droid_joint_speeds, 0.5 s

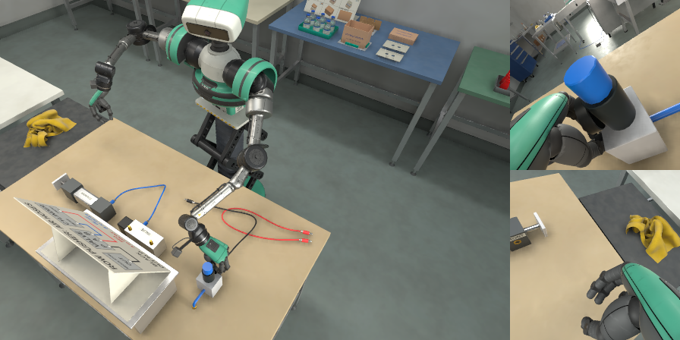R joints 37 84 -38 122 68 -75 93, 426 -324 206, -2 43 -90, 63 -70 -34, 25, tips 15 27 124, 24 67 125, 6 67 125, -10 40 66, -22 40 59. L joints 51 35 -44 50 13 -94 112, 541 500 49, 4 10 -99, 28 -96 -9, 7, tips 13 -37 125, 24 -59 126, 7 -58 126, -10 -43 56, -22 -42 50. Torso joints 324. Base. Camera 881 917 1184, -52 -42 -74, -66 75 4

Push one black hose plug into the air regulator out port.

[0.00, -0.01, 0.00, 0.00, 0.00, -0.01, 0.00, 0.74, 0.000, 0.000, 0.000, 0.000, 0.000, 0.000, 0.000, 0.000, 0.000, 0.000, 0.000, 0.000, 0.000, 0.000, 0.000, 0.03, -0.02, 0.00, -0.05, -0.01, 0.02, -0.02, 1.00, 0.000, 0.000, 0.000, 0.000, 0.000, 0.000, 0.000, 0.000, 0.000, 0.000, 0.000, 0.000, 0.000, 0.000, 0.000, 0.000, 0.000, 0.000, 0.000]
